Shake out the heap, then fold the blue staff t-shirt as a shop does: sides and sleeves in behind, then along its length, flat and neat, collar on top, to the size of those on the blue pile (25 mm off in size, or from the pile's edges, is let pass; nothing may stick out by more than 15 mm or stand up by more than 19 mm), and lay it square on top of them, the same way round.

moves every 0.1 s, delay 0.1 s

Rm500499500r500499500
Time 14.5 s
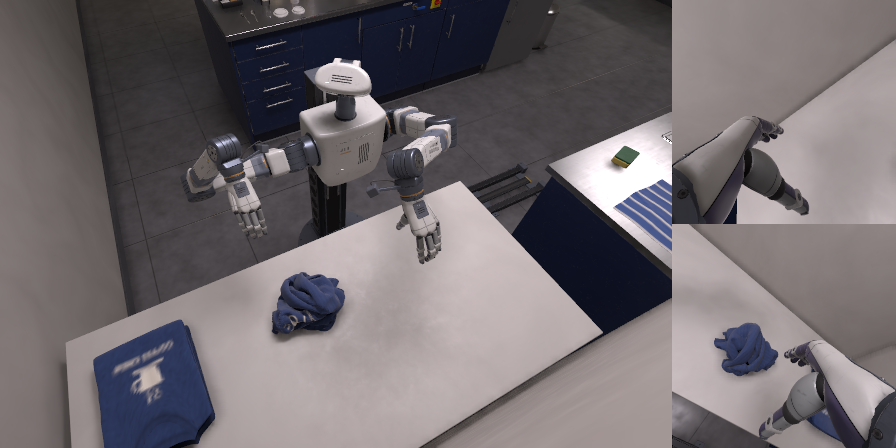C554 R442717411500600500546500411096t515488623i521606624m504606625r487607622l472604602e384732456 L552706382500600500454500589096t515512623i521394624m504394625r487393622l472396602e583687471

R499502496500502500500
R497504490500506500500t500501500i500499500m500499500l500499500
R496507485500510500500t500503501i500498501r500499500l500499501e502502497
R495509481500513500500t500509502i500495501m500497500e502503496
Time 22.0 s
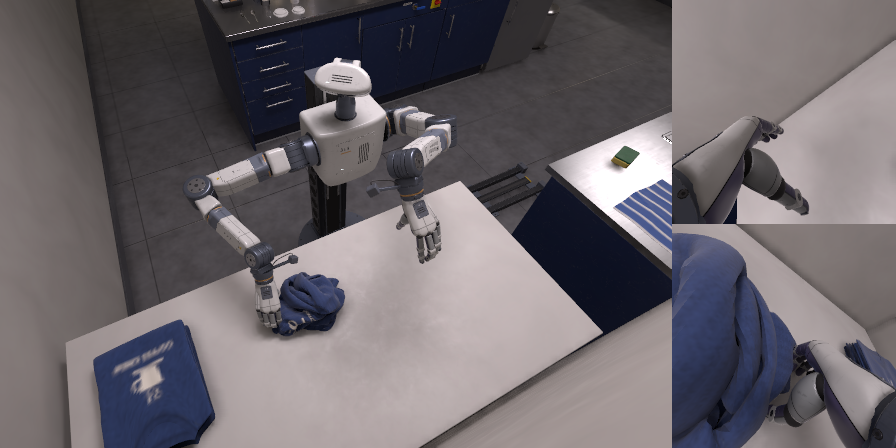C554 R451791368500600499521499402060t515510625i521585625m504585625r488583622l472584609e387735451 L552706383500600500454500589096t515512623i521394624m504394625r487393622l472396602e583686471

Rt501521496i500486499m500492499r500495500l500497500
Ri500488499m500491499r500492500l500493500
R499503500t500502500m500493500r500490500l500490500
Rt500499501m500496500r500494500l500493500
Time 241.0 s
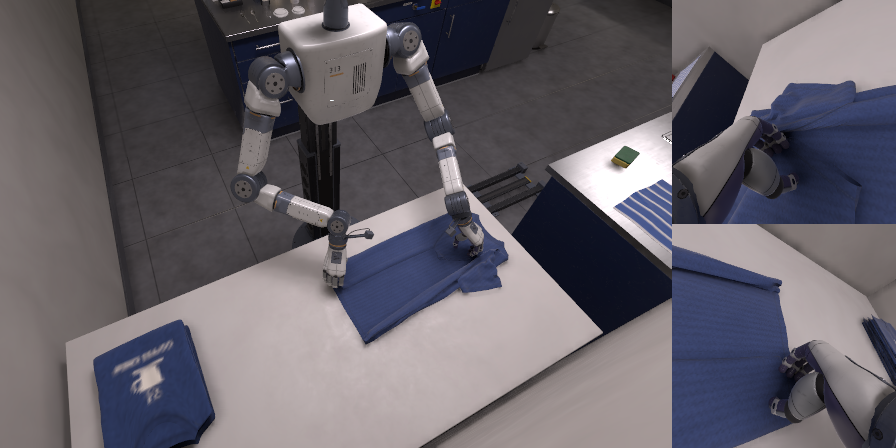C554 R505791401501599511487511401039t515520625i521574625m504574625r488575622l472576609e430723450 L621790429491599504412490546039t515480625i521426625m504426625r487426622l472423609e597721520

R495500487e499496492 L516501497
R495500487e499497493 L516500496
R496500488e500497495 L515500496
R496501488 L514500497
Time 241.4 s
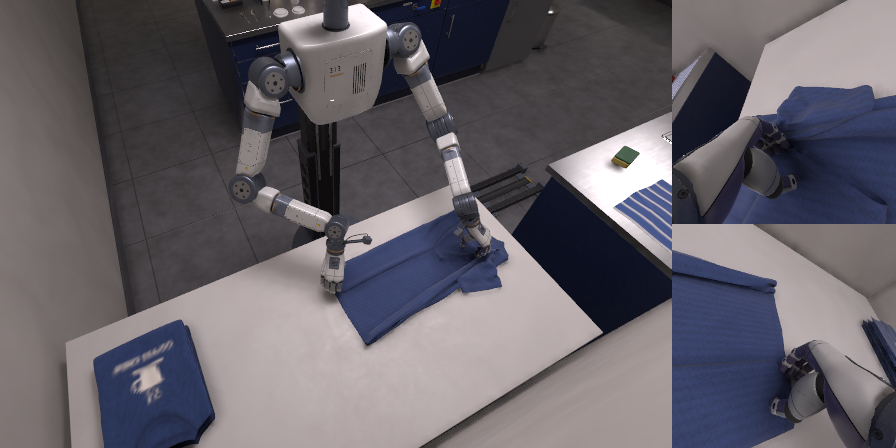C554 R503791396501599510487511401039t515520625i521574625m504574625r488575622l472576609e430722447 L628790428491599504412490546039t515480625i521426625m504426625r487426622l472423609e599719518

R496500489 L513499497
R496500489 L511500497
R497498490499499500500 L510499498500501500500
R497496492499497500500 L508496498499503499500
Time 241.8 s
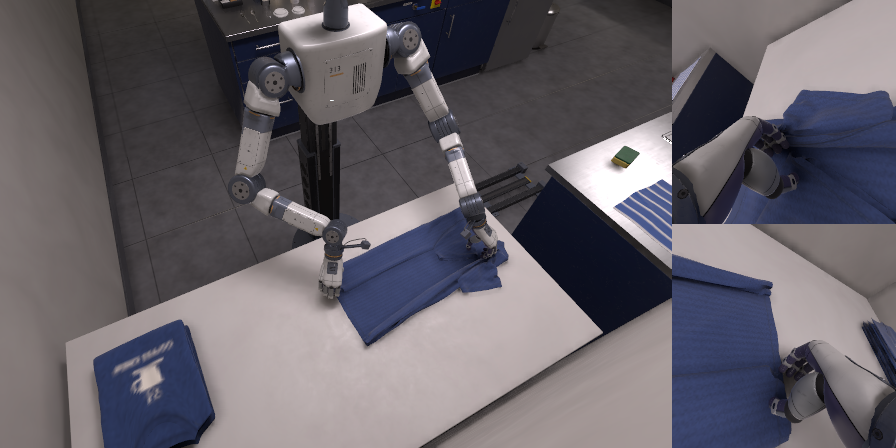C554 R502791391501599510487510401039t515520625i521574625m504574625r488575622l472576609e430721445 L633790427491599504412490546039t515480625i521426625m504426625r487426622l472423609e600718516

R497493493498495500500 L508491499499505498500
R497489494497494500500 L507487499499506497500
R498486494497494501500 L507483499499506498500
R500484494498494501500 L505482497498506498500
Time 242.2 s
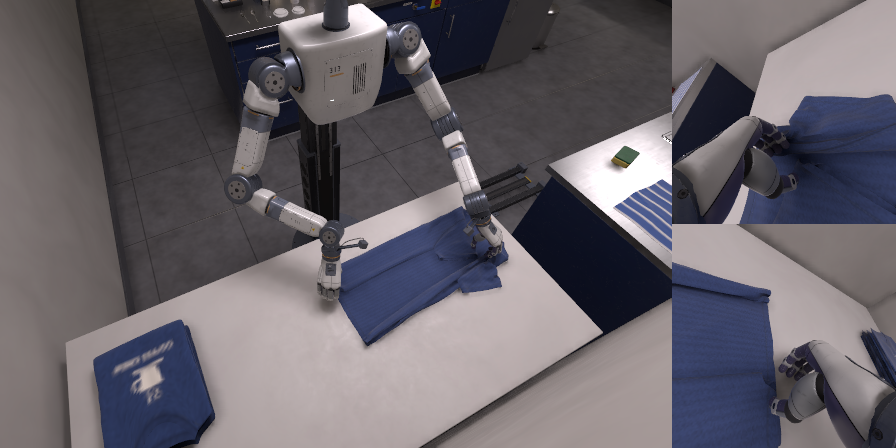C554 R501787388501600507494507400039t515520625i521574625m504574625r488575622l472576609e427719444 L636786426494600504415493552039t515480625i521426625m504426625r487426622l472423609e603716517

R502484491497494500500 L505481496498507498500
R505484489496492499500 L503482494497509497500e512493507
R509483486495490499500 L503481493497510496500
R512481483495488499500 L503481491496511496500
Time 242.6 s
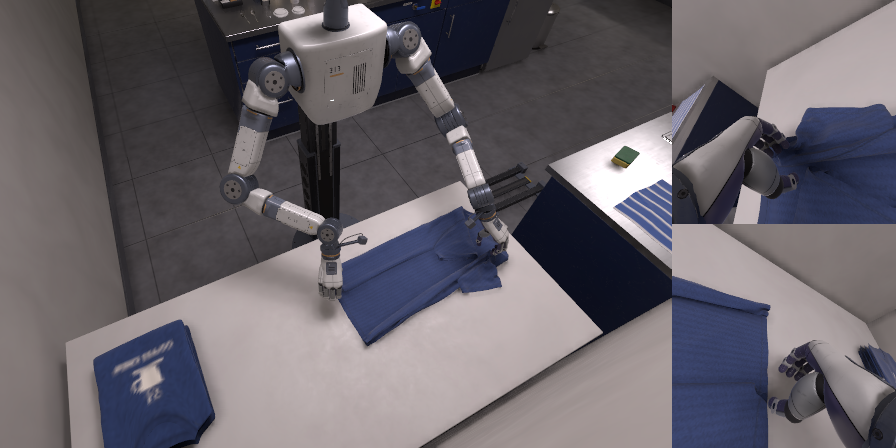C554 R501782385500600504502504400039t515520625i521574625m504574625r488575622l472576609e425717441 L638779425497600502420497560039t515480625i521426625m504426625r487426622l472423609e606714520

R515480479495488500500 L503480489496511497500
R519479476495489500500e507490482 L503479488497511497500
R523478472495489499500 L504477487497511497500
R524477470496489499500 L503476485496511497500
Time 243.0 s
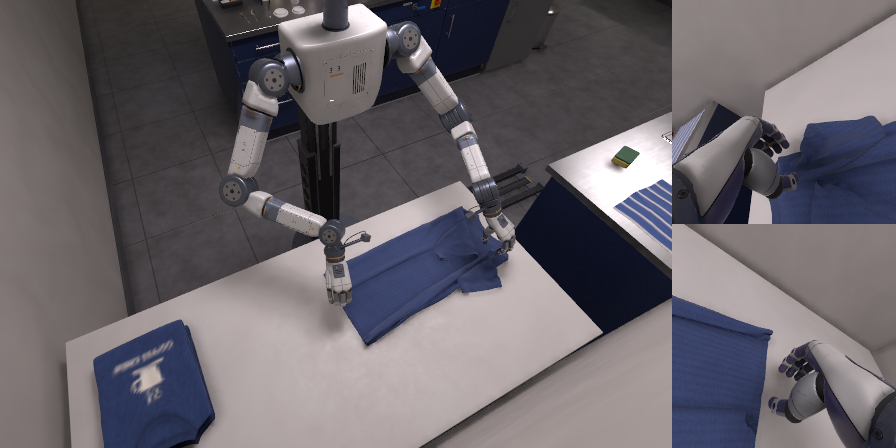C554 R509772376501600496520496402039t515520625i521574625m504574625r488575622l472576609e426714436 L639770420503600496432504573039t515480625i521426625m504426625r487426622l472423609e610711521

R520481476497491499500 L502481488497509497500
R511489488 L501490494
hold
R500500500499500500500
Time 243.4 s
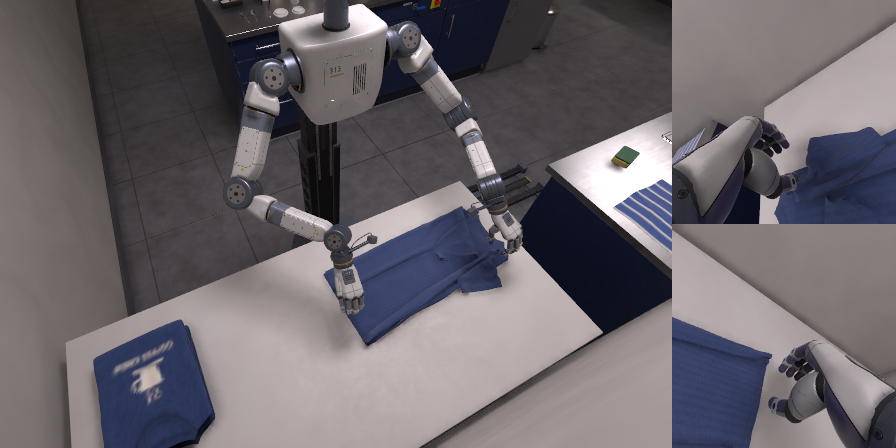C554 R516766368502600493530492405039t515520625i521574625m504574625r488575622l472576609e431711430 L640764416505600493439509579039t515480625i521426625m504426625r487426622l472423609e613708521

hold
hold
hold
L500500500
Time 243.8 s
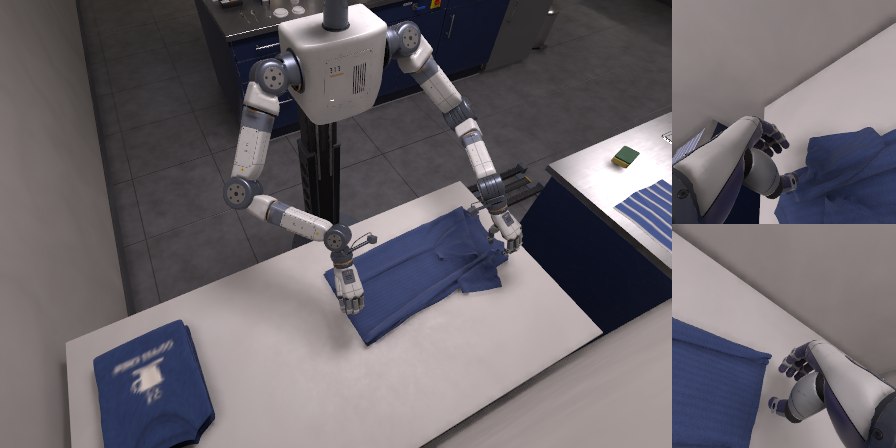C554 R516766368502600492530491405039t515520625i521574625m504574625r488575622l472576609e431711430 L640764416505600493439509579039t515480625i521426625m504426625r487426622l472423609e613708521

R499499501
Re498503498 Le503503501
Re497506497 Le504506501
Re498508497 Le504508501
R501499499e498509497 L500498499e504509501
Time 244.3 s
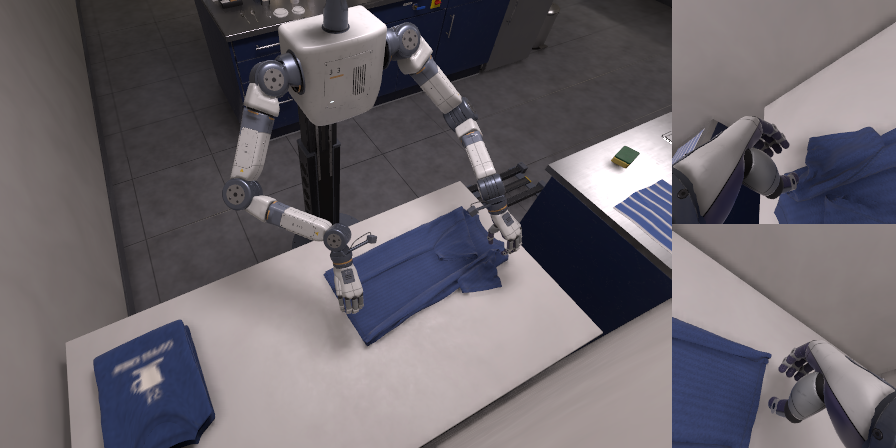C554 R515766368502600492530491405039t515520625i521574625m504574625r488575622l472576609e430712429 L640764416505600493439509579039t515480625i521426625m504426625r487426622l472423609e614710521

Re498510496 Le504510501
Re498512496 Le505512501
Re497512496 Le505512501
Re497514495 Le505514501
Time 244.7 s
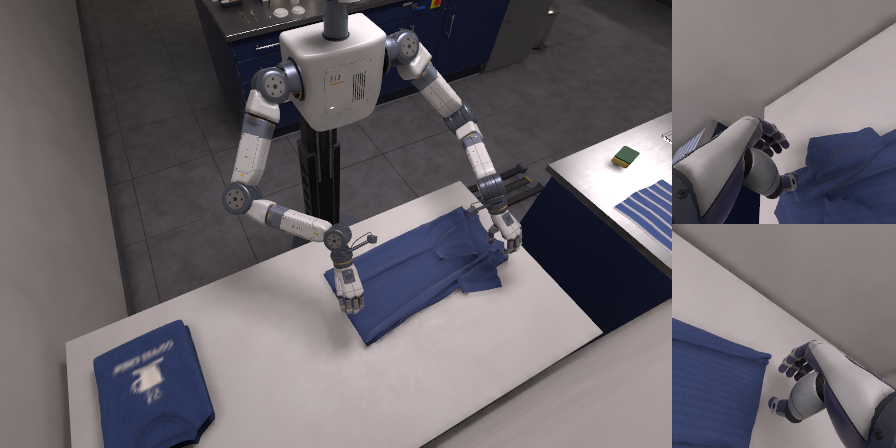C554 R515766368502600492530491405039t515520625i521574625m504574625r488575622l472576609e430716428 L640764416505600493439509579039t515480625i521426625m504426625r487426622l472423609e615714522

Re497515495 Le505515501
Re498516495 Le506516501
Re498516495 Le506515500
Re499516494 Le506515499
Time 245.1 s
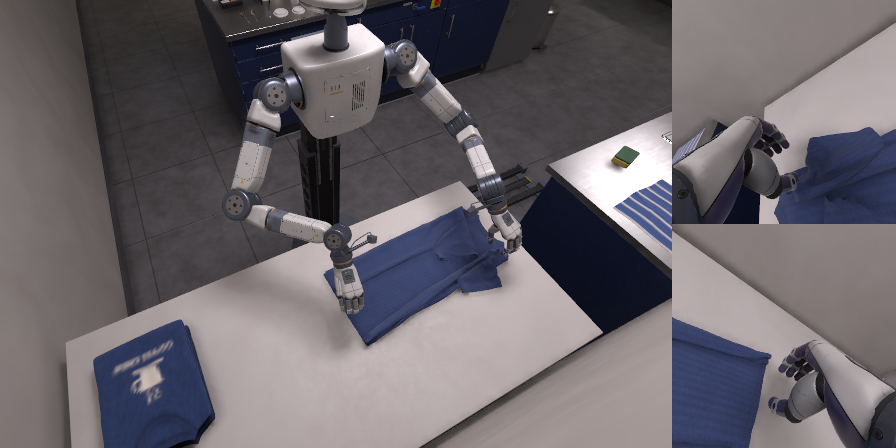C554 R515766368502600492530491405039t515520625i521574625m504574625r488575622l472576609e429722426 L640764416505600493439509579039t515480625i521426625m504426625r487426622l472423609e618720522

Re499516494 Le505516499
Re499515494 Le505516499
Re499515494 Le505515499
Re500515494 Le505515498
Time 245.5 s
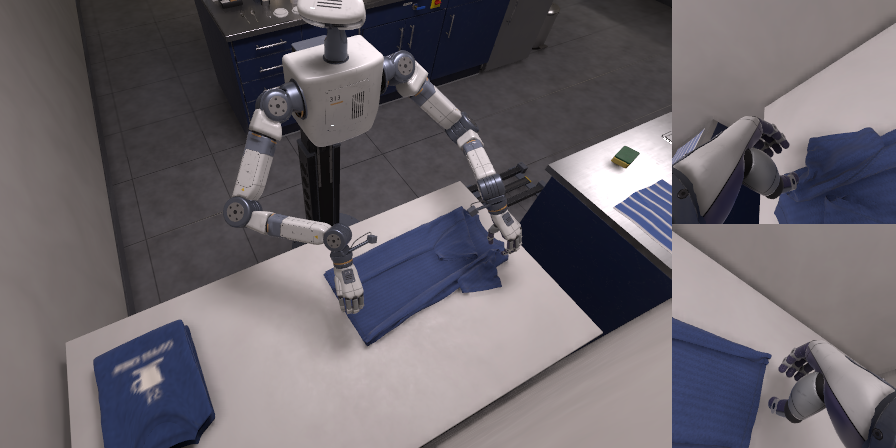C554 R515766368502600492530491405039t515520625i521574625m504574625r488575622l472576609e428728424 L640764416505600493439509579039t515480625i521426625m504426625r487426622l472423609e620726522

Re501516495 Le504515498
Re501516495 Le504515498
Re501515494 Le504514497
Re501514494 Le504515497
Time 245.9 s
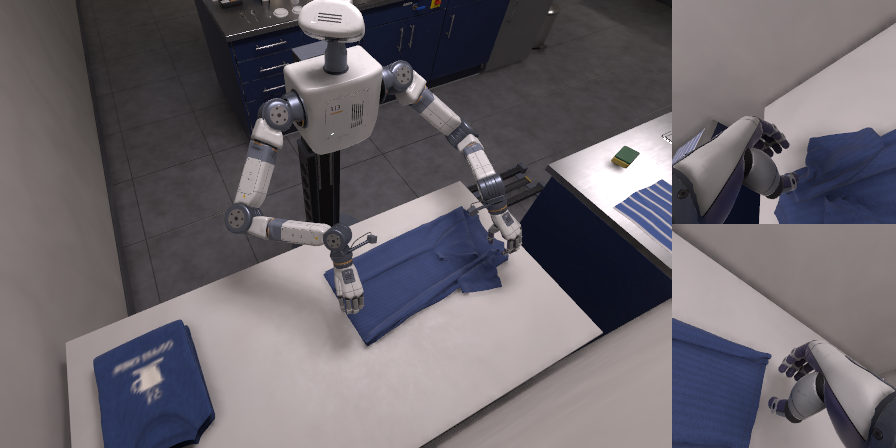C554 R515766368502600492530491405039t515520625i521574625m504574625r488575622l472576609e428735422 L640763416505600493439509579039t515480625i521426625m504426625r487426622l472423609e622732521

Re501514494 L501500500e504514497
Re502514494 Le504514497
Re502514494 Le504513497
Re502512495 Le503511497
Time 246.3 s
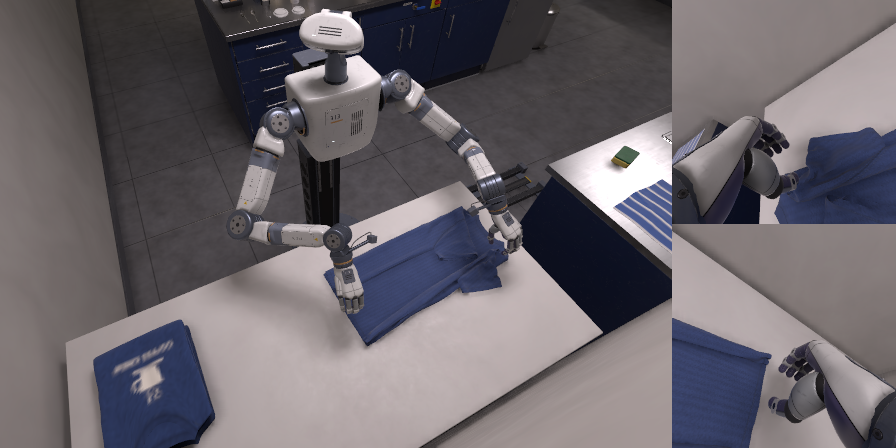C554 R515766368502600492530491405039t515520625i521574625m504574625r488575622l472576609e429740419 L640764416505600493439509579039t515480625i521426625m504426625r487426622l472423609e623738520

R500501500e501509496 Le502509498
Re501507497 Le501507498
L499501500
Re501504499 Le501504499
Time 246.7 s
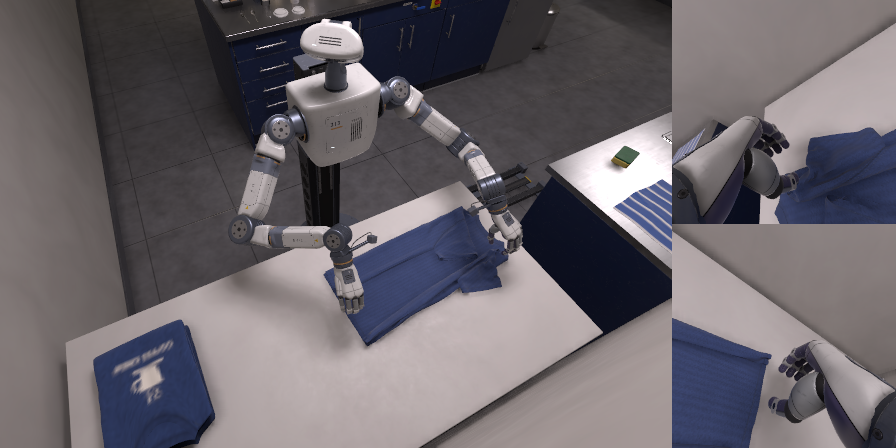C554 R515766368502600492530491405039t515520625i521574625m504574625r488575622l472576609e430744418 L640763416505600493439509579039t515480625i521426625m504426625r487426622l472423609e624742519

hold
L500501500
hold
hold
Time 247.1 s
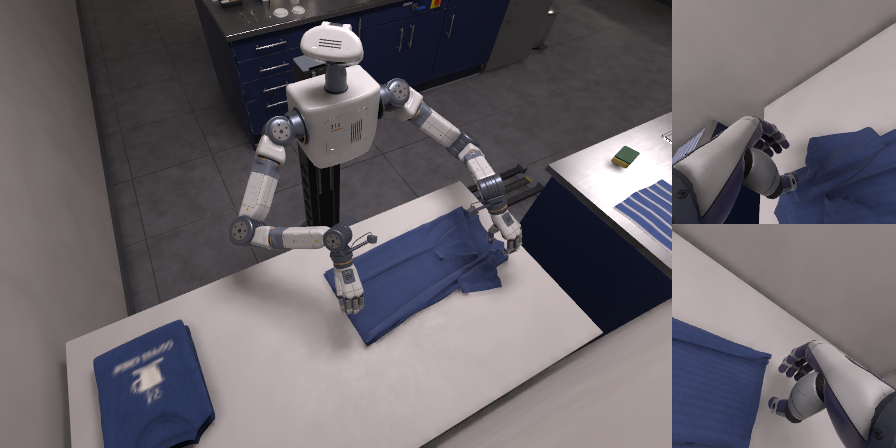C554 R515766368502600492530491405039t515520625i521574625m504574625r488575622l472576609e430745417 L640764416505600493439509579039t515480625i521426625m504426625r487426622l472423609e624743518

R505503494501499500500 L501505494500504501500
R511506488502497500500m500499500r500499500 L501509487501507501500
R517509483502496501500 L502513481502510501500
R520510480502495501500 L502515478503511501500
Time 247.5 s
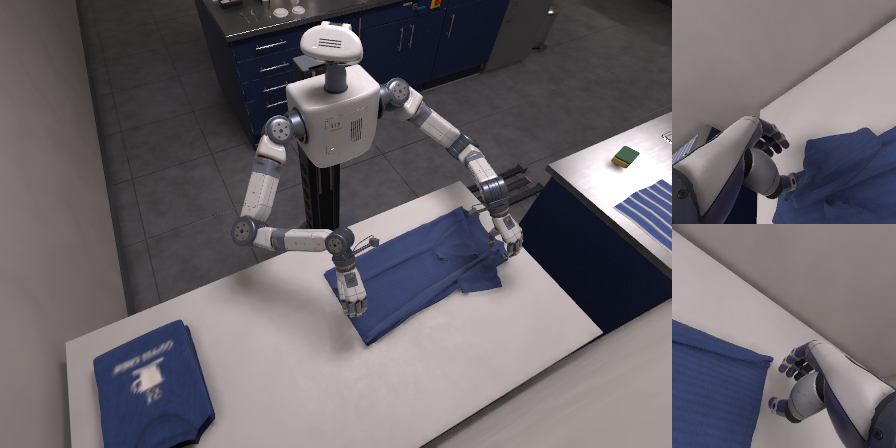C554 R518768365502600493532493406039t515520625i521574625m504574625r488574622l472576609e432745416 L640766413504600494444508583039t515480625i521426625m504426625r487426622l472423609e624743517

R521510478502494501500 L502516477502512501500
R522510477502494500500t500501500i500499500 L503516476502513501500i500501500m500501500r500501500l500501500
R521511478502494500500 L502517477502513501500
R520510479502494501500 L502515477502512501500
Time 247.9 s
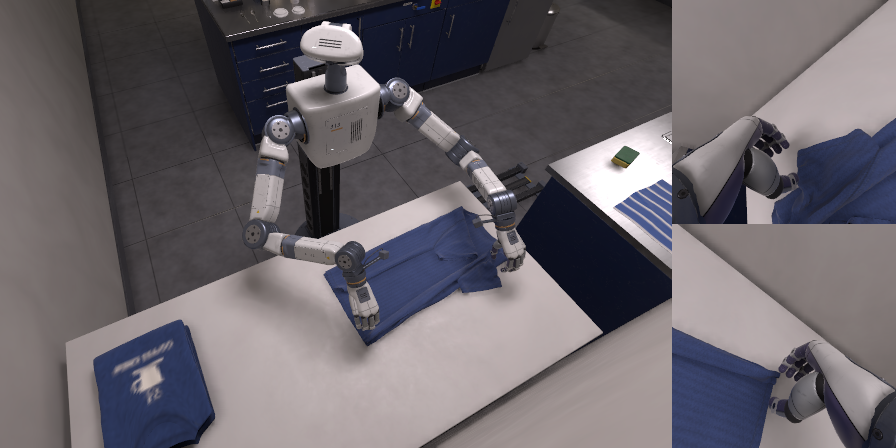C554 R527772356501600497540497408038t515520625i521573625m504573625r488574622l472576609e441745414 L641772403501600497460503591038t515480625i521427625m504427625r487426622l472424609e622742509

R518508481502495501500 L502514480502511501500
R515507485502496500500 L502511484502509500500
R508504492 L500506491501505500500
R503501497
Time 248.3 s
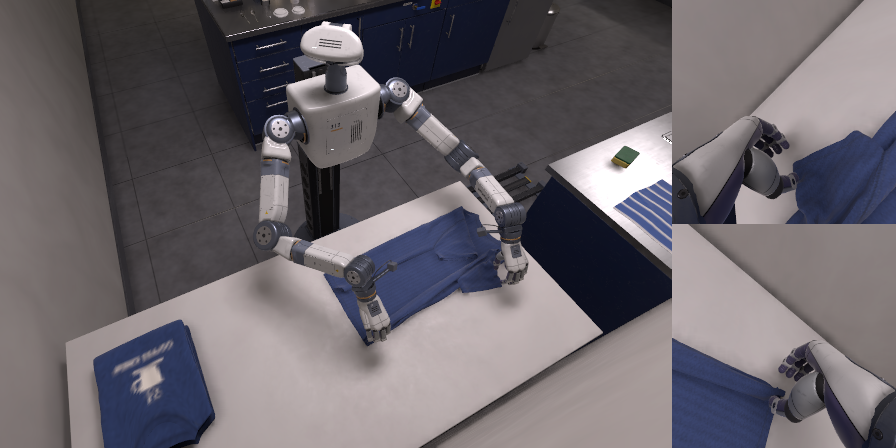C554 R534775350500600501546500411038t515520625i521573625m504573625r488574622l472576609e451743412 L642778396500600500473500596038t515480625i521427625m504427625r487426622l472424609e619739500

L500499500
R500500500
hold
L501504500t500499500
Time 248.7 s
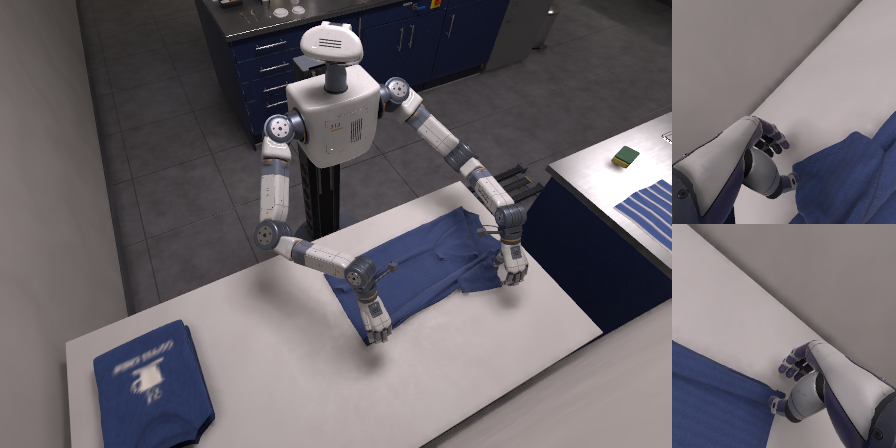C554 R534775349500600500546500411038t515520625i521573625m504573625r488574622l472576609e452743412 L642777396500600500473500596038t515480625i521427625m504427625r487426622l472424609e618739498

L500509499500501500500
L500515498t501496499i500501500r500501500l500501500
L500518498500501500500t501492499i500504500m500502500
L501521497500502500500t500498500i500501500m500501500r500501500l500502500
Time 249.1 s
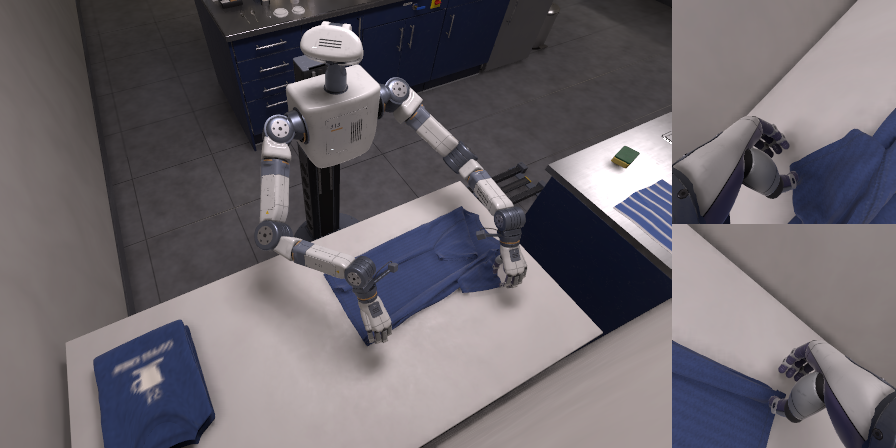C554 R534775349501600500546500411038t515520625i521573625m504573625r488574622l472576609e452743412 L642782395500600500474500597035t515477624i521428625m504427625r487427622l472425609e617740498

L500522497t500495500i500503500m500502500l500501500
L500520498t500503500i500499500m500501500r500501500l500501500
L500517499500501500500t500503500
L500512499
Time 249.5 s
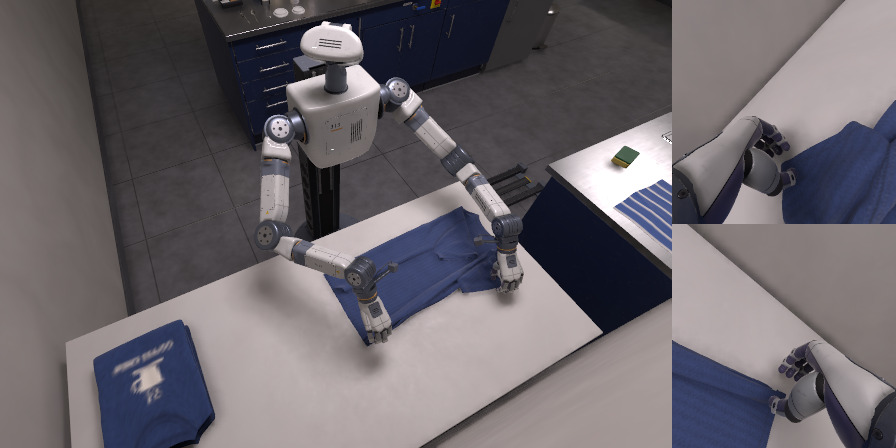C554 R534775349500600500546500411038t515520625i521573625m504573625r488574622l472576609e452743412 L642790394500600500476500597030t515475624i521430625m504429625r487428622l472426609e615742497

hold
hold
hold
L501500500
L501501500
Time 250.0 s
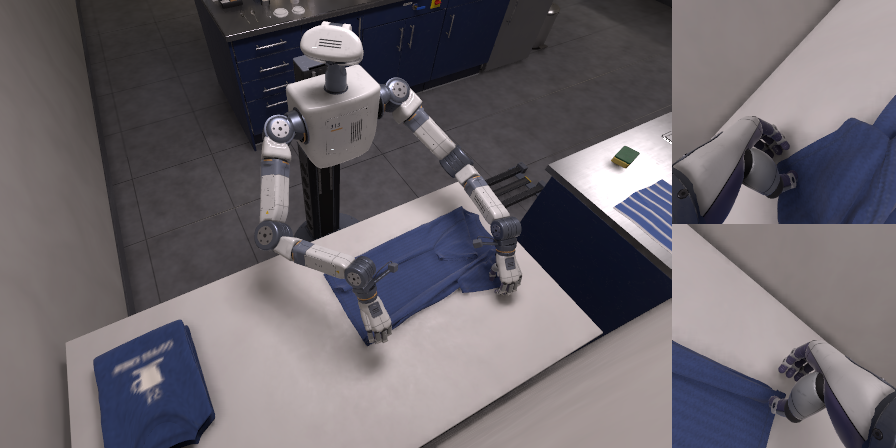C554 R534775349501600500546500411038t515520625i521573625m504573625r488574622l472576609e452743412 L642792394500600500477500597033t515477624i521429625m504429625r487428621l472426609e614743496

L500502500
L500502500
L500503500
L500503500
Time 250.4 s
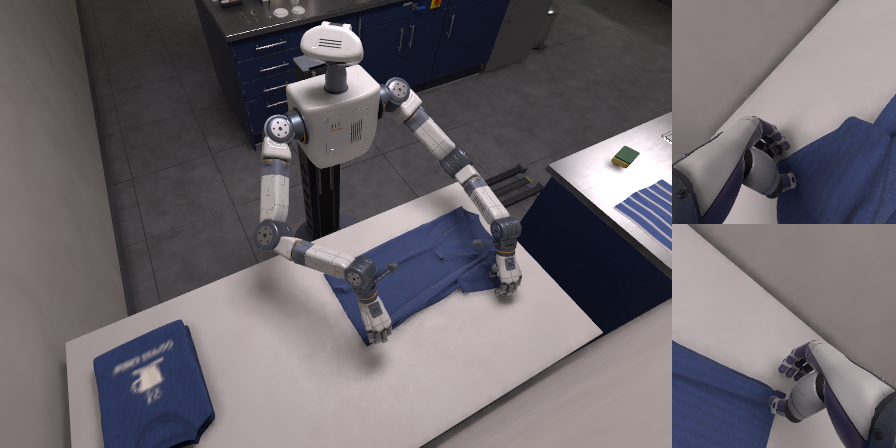C554 R534775349501600500546500411038t515520625i521573625m504573625r488574622l472576609e452743412 L642793394500600500477500597033t515477624i521429625m504429625r487428621l472426609e614743496

L500503500
L500503500
L500504500t500501500m500499500r500504500l500504500
Lt501494499i500503499m500501500r500506500l500506500
L500503500t500498500i500503500m500502500r500502500l500502500
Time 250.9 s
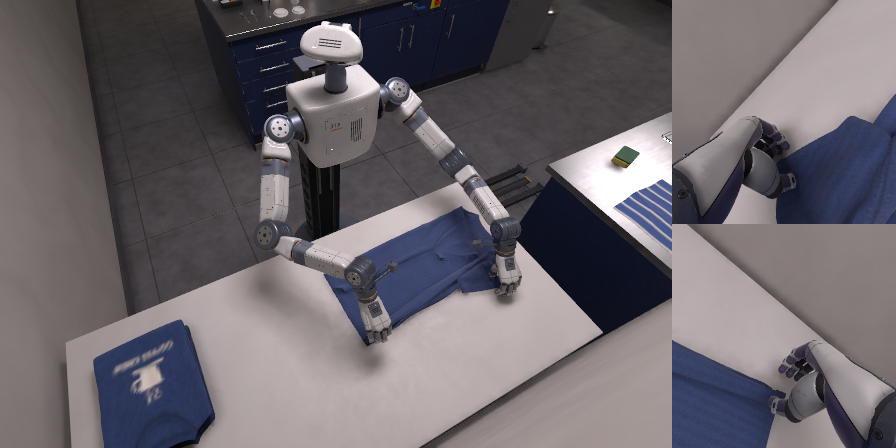C554 R534775349501600500546500411038t515520625i521573625m504573625r488574622l472576609e452743412 L642793394500600500477500597033t515477624i521429625m504429625r487429622l472427609e614743496

Lt501492499i500504500r500502500l500502500
Lt502483496i500509498m500505499r500502500l500502500
Lt500498500i500501500m500501500r500503500l500503500
L500503500t500494499i500504499m500503499r500504500l500504500
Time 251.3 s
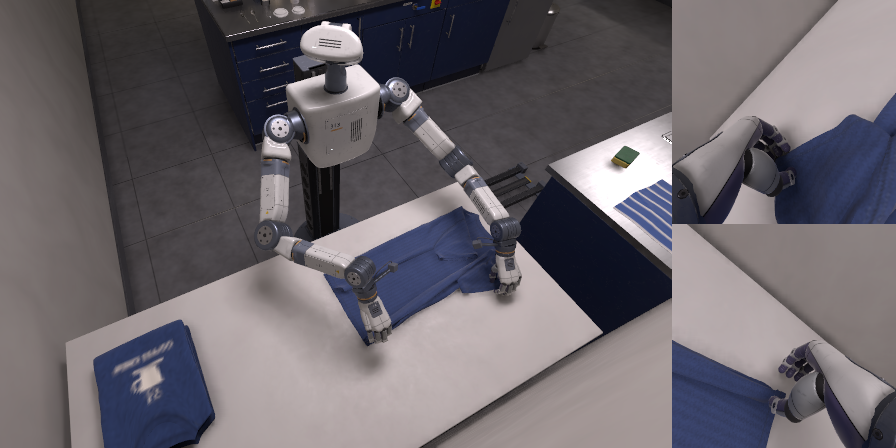C554 R534775349501600500546500411038t515520625i521573625m504573625r488574622l472576609e452743412 L642793394500600500477500597020t516468622i521435625m504432625r487434622l472432609e614743496

Lt501489496i500507498m500505499
R500500500 L500503500t501488496r500503500
Lt501494499i500504500r500502500l501502500
L500502500t500502502i500500501m500501501r500503500l501503500
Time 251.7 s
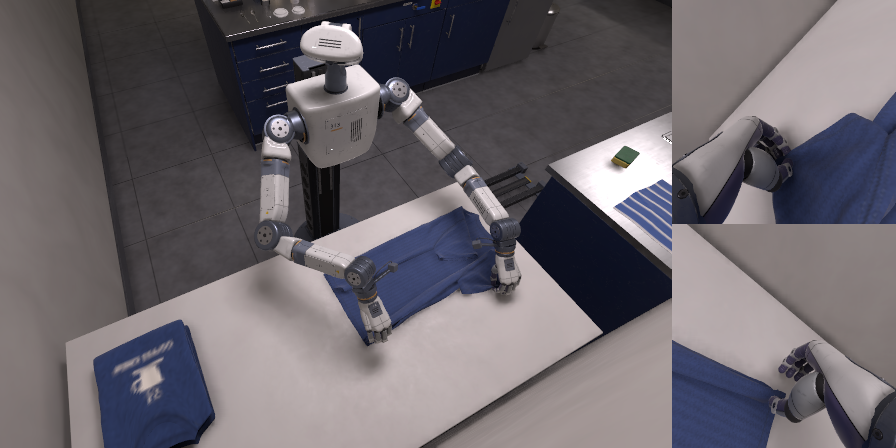C554 R534775349501600500546500411038t515520625i521573625m504573625r488574622l472576609e452743412 L642794394500600500477500597003t516458619i521442623m504437623r487438622l472435609e614743496

Lt499505502i500499501l500503500
L500503500500500500500t499505502r500503500l500503500
L500504500t499506502i500498501m500500501
Lt499506502
Lt499506502i500498501r500501500l500501500
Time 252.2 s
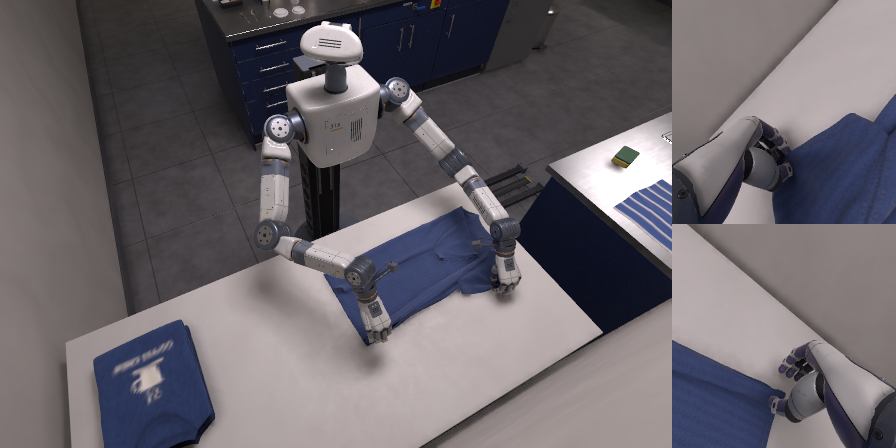C554 R534775350501600500546500411038t515520625i521573625m504573625r488574622l472576609e452743412 L642794394500600499477501597007t516462622i521441624m504439624r487442622l473440609e614743496

Li500498501
Lt500506502i500498501m500499501r500499500l500499500
L501504501i500497501r500498500l500498500
Lt500501501i500499500m500501500r500501500l500501500
Lt501496499i500502499
Lt501495499i500503499m500502499
Lt501493498i500504499m500502499
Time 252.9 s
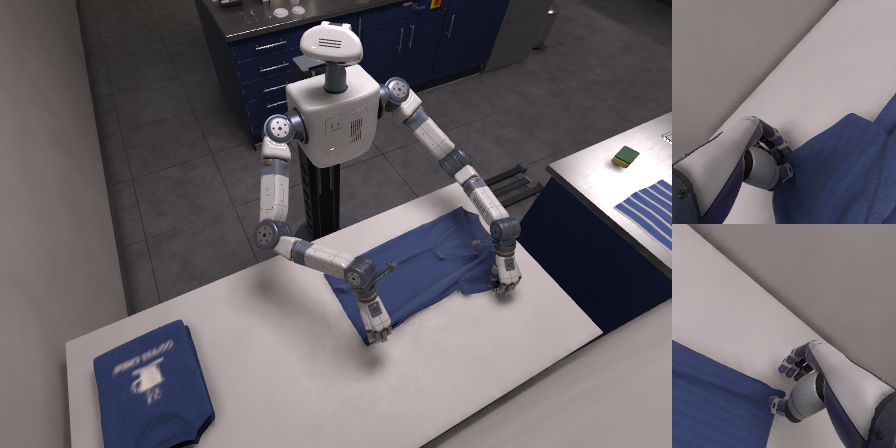C554 R534775350501600500546500411038t515520625i521573625m504573625r488574622l472576609e451743412 L642793394500600500477500597007t516462622i521441624m504439625r487443622l472441609e614743496

L500503500t501487496i500507498m500504499
Lt502480491i499511496m500506498
Lt503475487i499515494m500508497r500501500l500501500
Lt503475486i499516494r500502500l500502500
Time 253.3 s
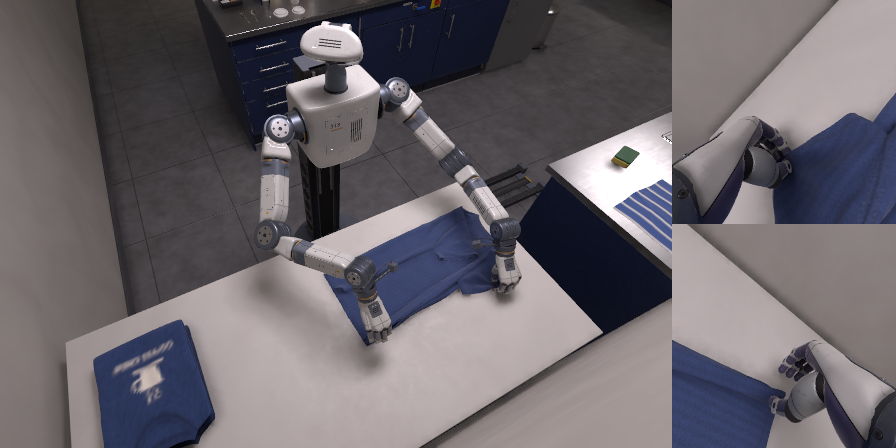C554 R534775350501600500546500411038t515520625i521573625m504573625r488574622l472576609e452743412 L642794394500600500477500597000t516457621i521442624m504443624r487443622l472441609e614743496

Lt504474486i499517493m501507497
Li499518493r500502500l500502500
L501504500t504473486m501507498
Lt504473485m500507497r500502500l500502500
Li500519492m500508497
L501504500t504472485
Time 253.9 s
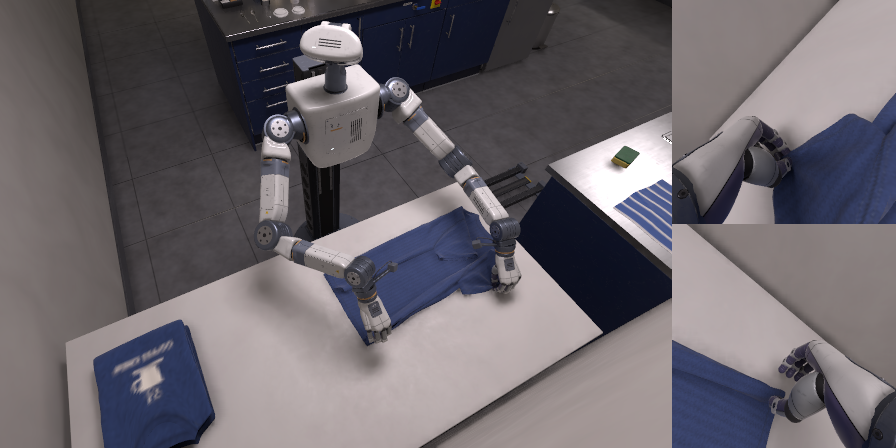C554 R534775350501600500546500411038t515520625i521573625m504573625r488574622l472576609e451743412 L642793394500600499477500597000t515456622i519442624m504445624r487446622l472444609e614743496

Lr500501500l500501500
L501503501
Li504520492
Lt506472484r500501500
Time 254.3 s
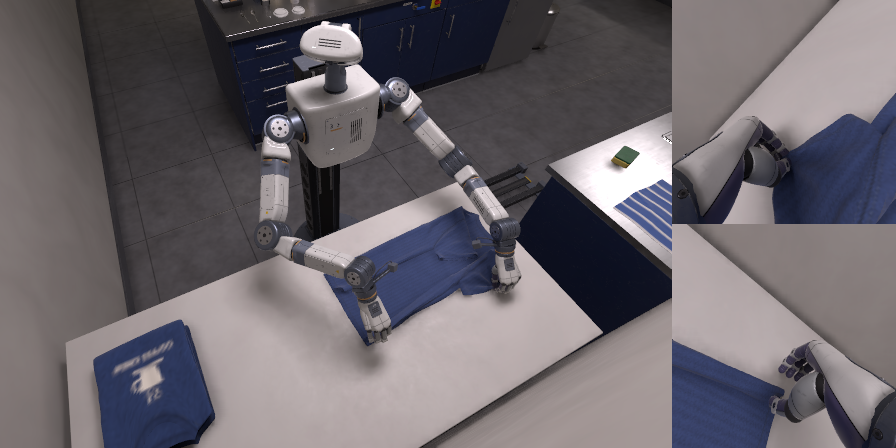C554 R534775350501600500546500411038t515520625i521573625m504573625r488574622l472576609e452743412 L642793394500600499477501597000t514456622i516442624m504445624r487448622l472446609e614743496

Lm501508496l500501500
Lt503472484m500509496r500501500
Li492516493m500509496
hold
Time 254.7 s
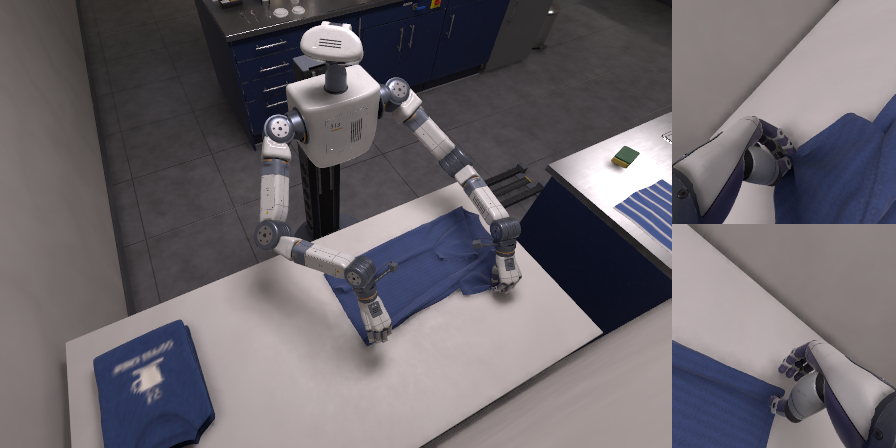C554 R534775350501600500546500411038t515520625i521573625m504573625r488574622l472576609e452743412 L642793394500600500477500597000t517455621i528446624m504445624r487448622l472447609e614743496

Li493517492r500501500l500501500
Li496519492
hold
L500500500500500500500m501509496
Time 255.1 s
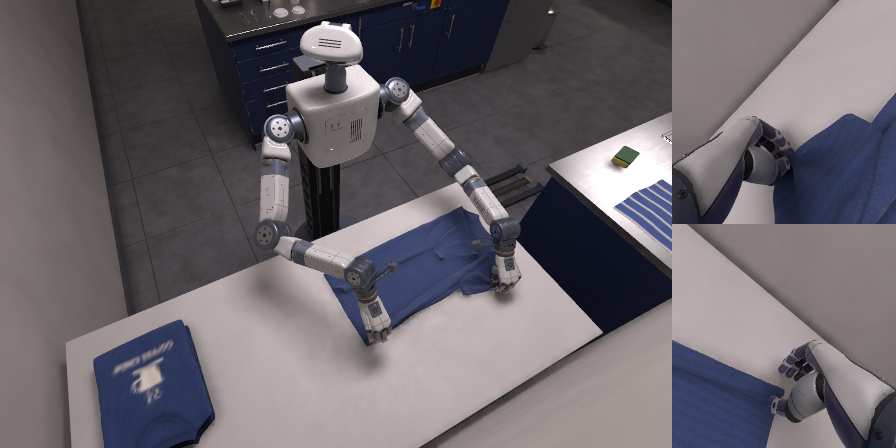C554 R534775350501600500546500411038t515520625i521573625m504573625r488574622l472576609e452743412 L642793394500600499477500597000t516454621i526445625m503445624r487449622l472447609e614743496

L500495500t503472484m501510496r500501500l500501500
L500489499499499499500
L501484498
L502484497498499499500
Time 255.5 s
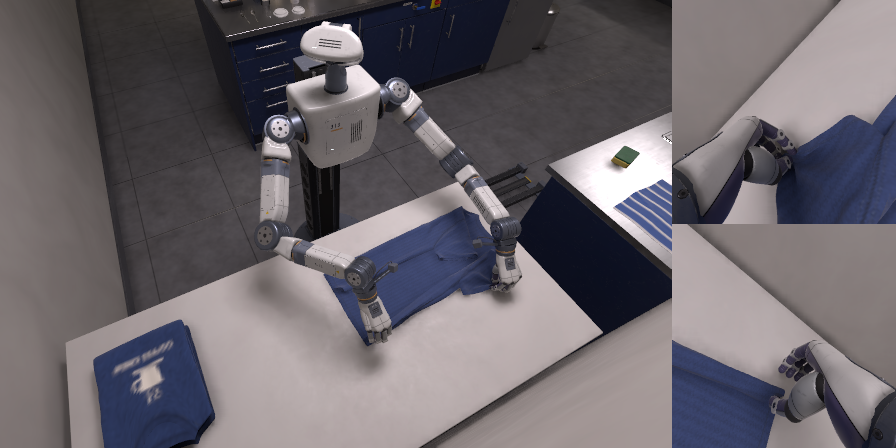C554 R534775349500600500546500411038t515520625i521573625m504573625r488574622l472576609e452743412 L642792394500600499476501597000t517454622i529447625m503446625r487450622l472448609e614743496

L503485495
L504486493497499499500
L504486490495498499500
L506487487494498499500
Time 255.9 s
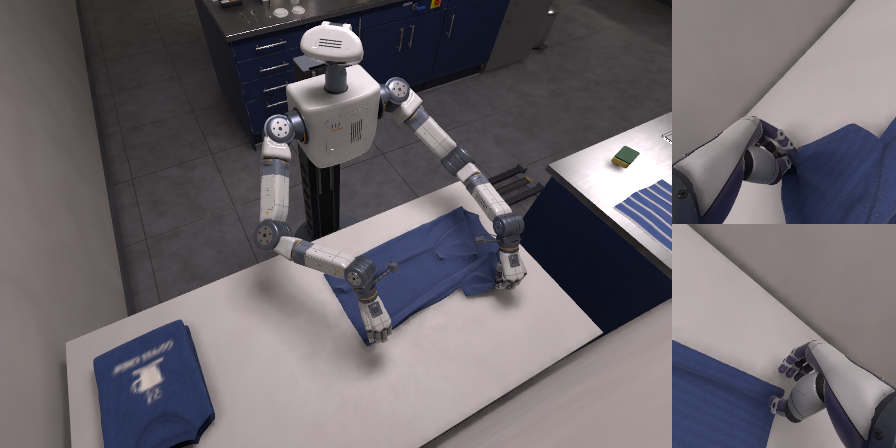C554 R534775349501600500546500411038t515520625i521573625m504573625r488574622l472576609e452743412 L644785392501600496475504597000t517454622i529447625m503446625r487450622l472449609e615741496

L508488485494498498500
L510490483494498498500
L511492482494497498500
L510495481494498498500
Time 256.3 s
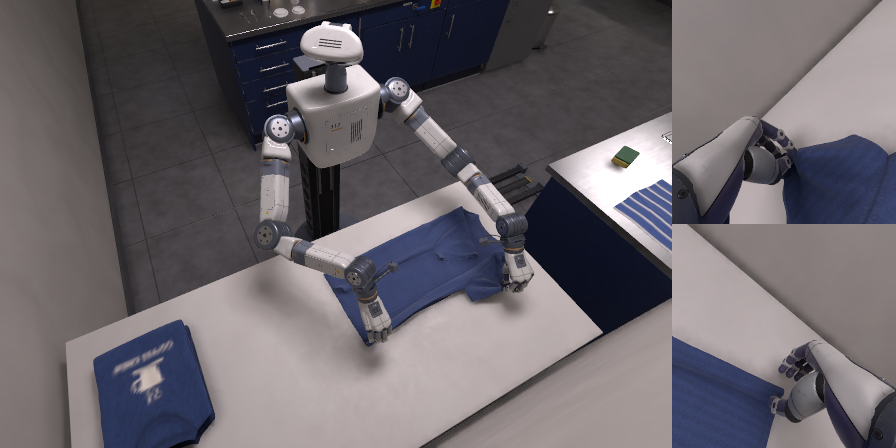C554 R534775349500600500546500411038t515520625i521573625m504573625r488574622l472576609e452743412 L647780386504599488472512595000t517454622i529447625m503446625r487451622l472449609e614739493

L510498483494498498500
L509501484494498498500
L509501485494498498500t503472484
L508501485494499498500
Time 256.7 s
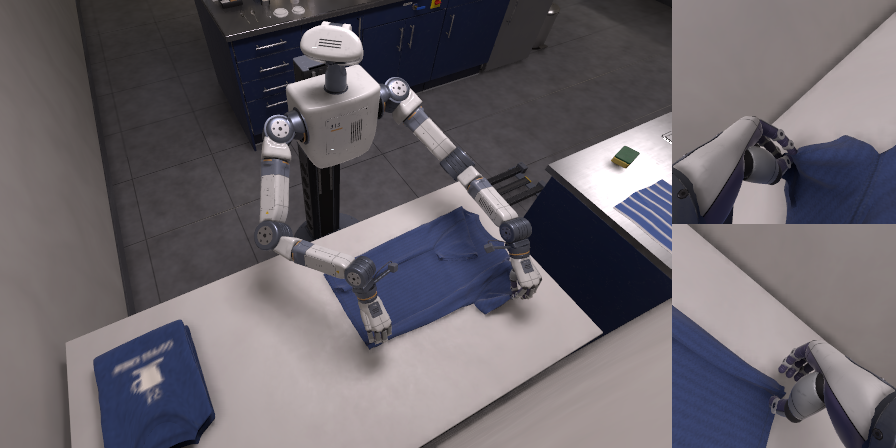C554 R534775349500600500546500411038t515520625i521573625m504573625r488574622l472576609e452743412 L651779378507598480470521593000t517453621i529447625m503446625r487451622l472449609e611736487

L508500486494499498500
L507501488495499499500
L506502490496499499500
L504501493
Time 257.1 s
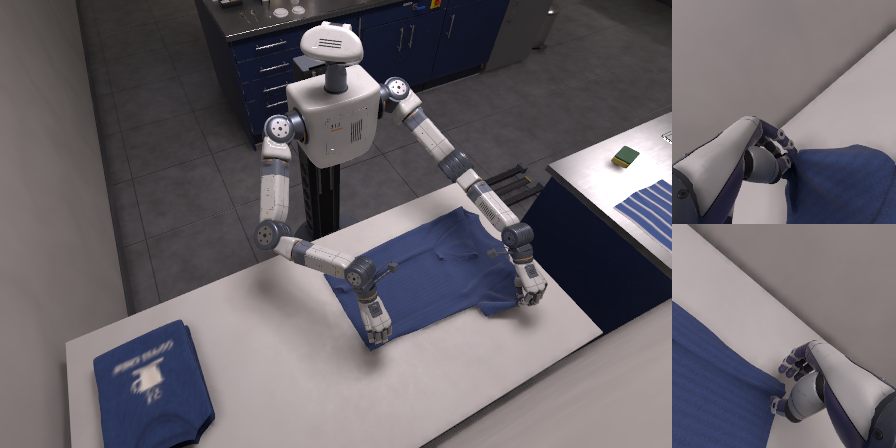C554 R534775349500600500546500411038t515520625i521573625m504573625r488574622l472576609e452743412 L654779373509596473469528591000t517453622i529446625m503446625r487451622l472449609e608733481

L502501496499499499500
hold
hold
hold
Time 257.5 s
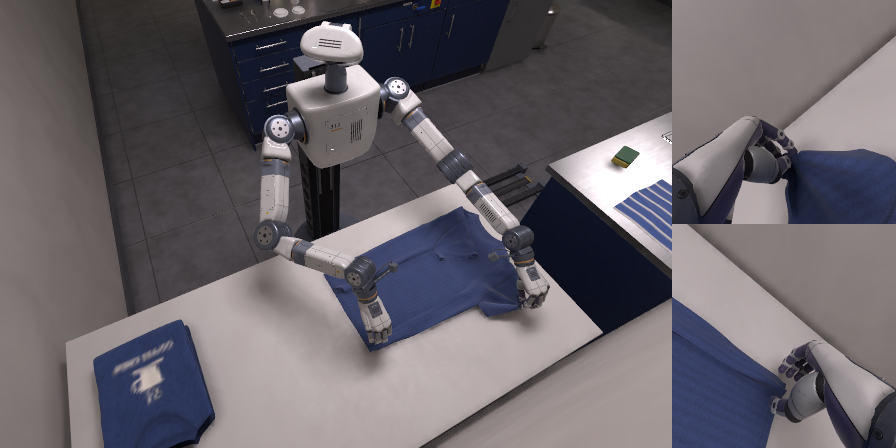C554 R534775349500600500546500411038t515520625i521573625m504573625r488574622l472576609e452743412 L656780371511595471469531590000t517453622i529446625m503446625r487451622l472449609e606731478

hold
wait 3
R501502494t500501500i500499500m500499500r500499500l500499500
R502504487r500498500l500497500
R503507482t500506499i500497499m500498499r500498500 L500500500
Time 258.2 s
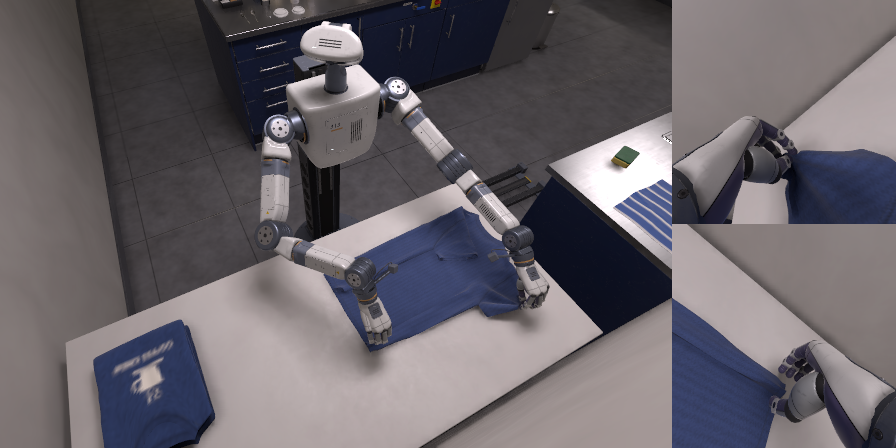C554 R534776348500600500546500411037t515521625i521572625m504573625r488573622l472576609e452743412 L656780371511595471468531590000t517453622i529446625m503446625r487451622l472449609e606731478

R503509481t500503500i500497500m500497500r500497500l500497500
R502511482t500506499i500497500m500498500
R502513484t499500500m500498500r500498500l500498500
R502516488499500501500t500505499i500498500
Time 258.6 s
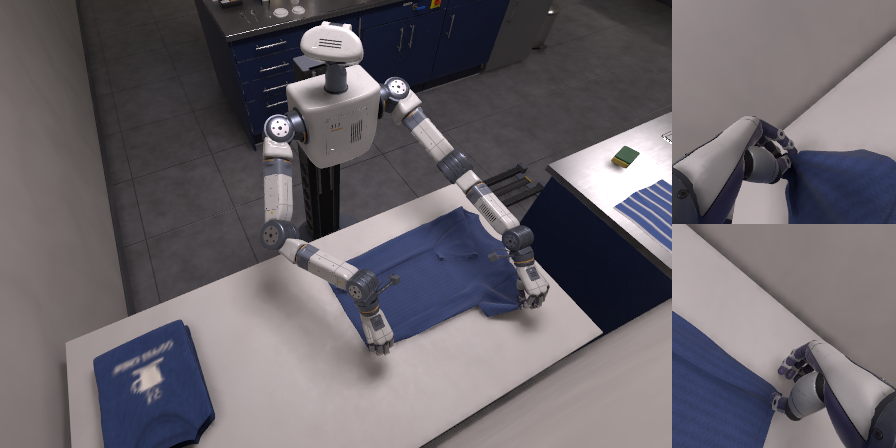C554 R536779341500600501546500411029t515526624i521569625m504570625r488570622l472572609e457741411 L656780371511595471468531590000t517453622i529446625m503446625r487451622l472449609e606731478

R501517491t500498500i500501500m500501500
R501519494t500504500i500498500m500499500
R499520496500500500500t500498501i500501500m500500501
R500519499t500503500i500498500m500499500
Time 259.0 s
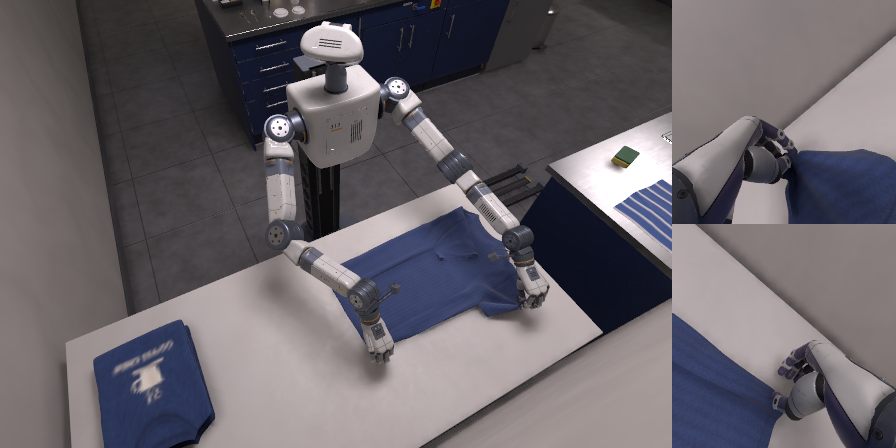C554 R536787337500600500546500411026t515528624i521568625m504570625r488569622l472571609e460742411 L656780371511595471468531590000t517453622i529446625m503446625r487451622l472449609e606731478

R500515499t500497500i500501500m500499500
R500509500t500498500
hold
hold
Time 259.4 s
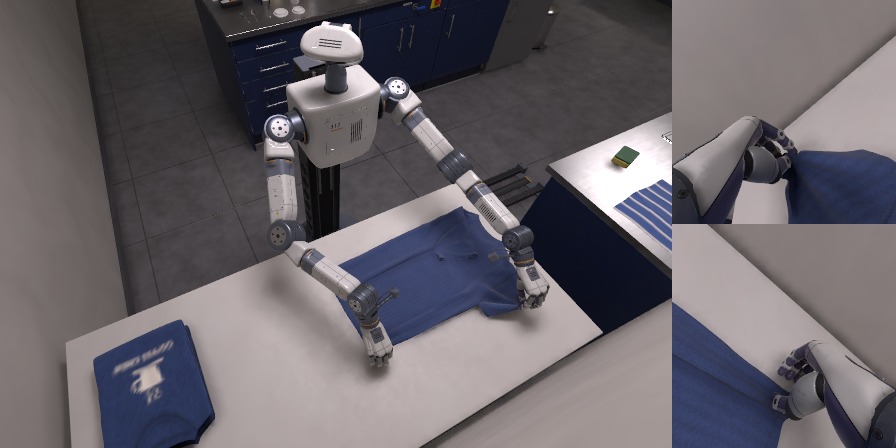C554 R536792337500600500546500411028t515526624i521568625m504569625r488569622l472571609e462743412 L656780371511595471468531590000t517453622i529446625m503446625r487451622l472449609e606731478

R500500500
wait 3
R500501500
R500503500
R500504500
R500503500
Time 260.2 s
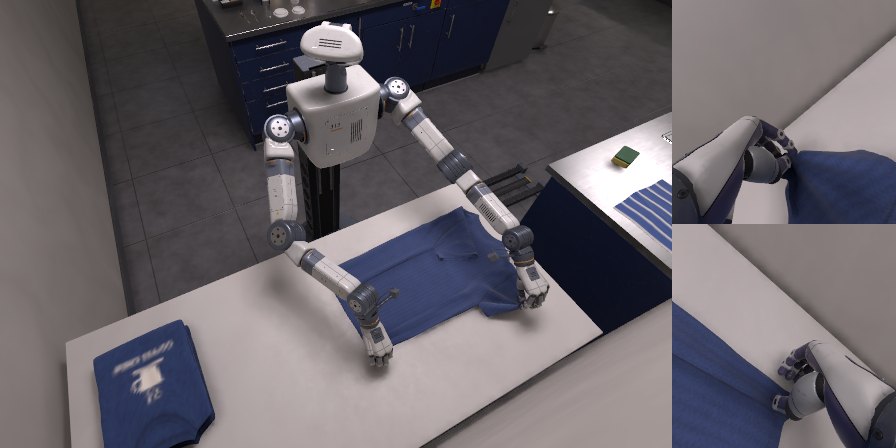C554 R536792337500600500546500411028t515526624i521569625m504569625r488569622l472571609e462744413 L656780371511595471468531590000t517453622i529446625m503446625r487451622l472449609e606731478

R500503500
L500500500
R500503500
Rt500502500i500499500m500499500r500494500l500494500
Rt501510498i500495499m500497499
R500504500t500503500i500498500m500499500
